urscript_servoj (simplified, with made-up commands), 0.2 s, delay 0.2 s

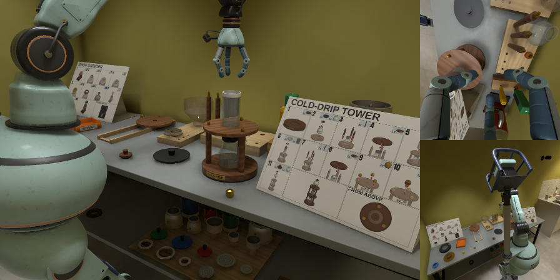R joints 20 31 77 3 65 -1, 529 -195 313, -1 0 -100, 94 -34 -1, 56, tips 0 -34 146, 31 18 146, -32 19 146. Torso joints 280. Base. Camera -472 -760 473, 79 51 -34, 54 -84 0
servoj([0.3539, 0.5388, 1.3495, 0.0489, 1.1362, -0.0199])
rq_move(155)
set_thumb([0.000, -0.034, 0.146])
set_index([0.031, 0.018, 0.146])
set_middle([-0.032, 0.019, 0.146])
set_torso([0.280])
set_base([0.000, 0.000, 0.0000])

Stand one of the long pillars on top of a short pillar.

servoj([0.2632, 0.6754, 1.1175, 0.0330, 1.2212, 0.2113])
rq_move(179)
set_thumb([0.000, -0.027, 0.146])
set_index([0.025, 0.015, 0.146])
set_middle([-0.025, 0.015, 0.146])
